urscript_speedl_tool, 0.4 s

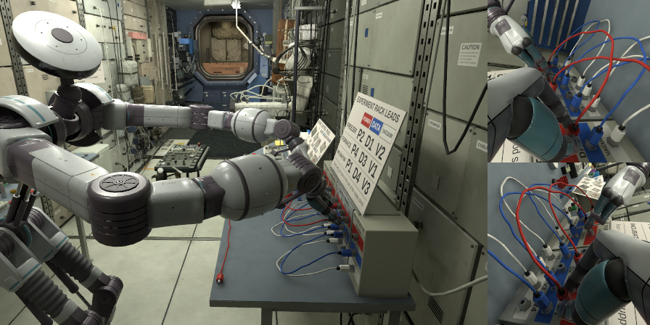R 274 487 921, 64 77 -3, 4 0 100, 5, tips 22 39 153, 24 73 157, 9 56 78. L 282 487 1162, 65 75 -8, 13 -1 99, 4, tips 24 -42 153, 24 -76 155, 9 -56 79. Base. Camera 653, 0 32 95, 100 1 0

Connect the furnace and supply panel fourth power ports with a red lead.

speedl(in_tool([-0.011, -0.003, 0.016, 0.00, 0.00, 0.00]), a=5) # right
rq_move(255) # right
set_thumb([-0.001, 0.014, -0.005]) # right
set_index([0.005, -0.014, -0.006]) # right
set_middle([0.000, 0.000, 0.003]) # right
speedl(in_tool([-0.013, 0.005, 0.016, 0.00, 0.00, 0.00]), a=5) # left
rq_move(255) # left
set_thumb([-0.003, -0.007, -0.003]) # left
set_index([0.000, 0.009, -0.003]) # left
set_middle([0.000, 0.000, 0.000]) # left
set_base([-0.001, 0.000, 0.001])
